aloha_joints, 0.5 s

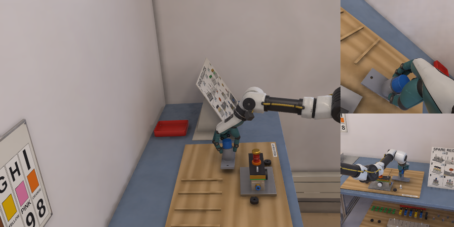R joints 45 32 47 31 -59 -14, 600 -535 71, 0 1 -100, 99 -16 0, 34, tips 15 21 124, 24 70 125, 6 69 125, -10 42 56, -22 42 51. Torso joints 355. Base. Camera 737 746 776, 4 -92 -39, -99 0 -12
[0.787, 0.552, 0.827, 0.546, -1.027, -0.243, 0.35, 0.015, 0.021, 0.124, 0.024, 0.070, 0.125, 0.006, 0.069, 0.125, -0.010, 0.042, 0.056, -0.022, 0.042, 0.051, 0.355, 0.000, 0.000, 0.000]

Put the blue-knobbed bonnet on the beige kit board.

[0.804, 0.537, 0.749, 0.545, -0.967, -0.277, 0.20, 0.016, 0.034, 0.122, 0.023, 0.064, 0.124, 0.006, 0.063, 0.123, -0.011, 0.043, 0.056, -0.022, 0.042, 0.051, 0.355, 0.000, 0.000, 0.000]
